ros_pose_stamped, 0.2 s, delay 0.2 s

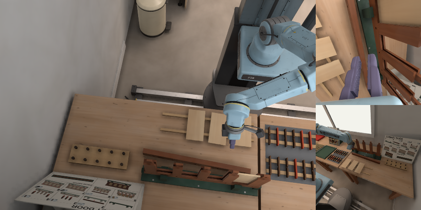R 601 -168 235, 42 12 -90, 90 2 42, 13. Base. Camera 940 -384 1287, -40 -8 -91, -14 99 -2
pose: {position: {x: 0.6013, y: -0.1676, z: 0.2346}, orientation: {x: 0.672, y: 0.706, z: 0.193, w: 0.113}}
gripper: {position: 0.0130}
base: {forward: 0.0000, left: 0.0000, turn_left: 0.000}

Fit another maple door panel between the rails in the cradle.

pose: {position: {x: 0.5224, y: -0.2084, z: 0.1873}, orientation: {x: 0.637, y: 0.681, z: 0.304, w: 0.197}}
base: {forward: 0.0000, left: -0.0002, turn_left: 0.000}
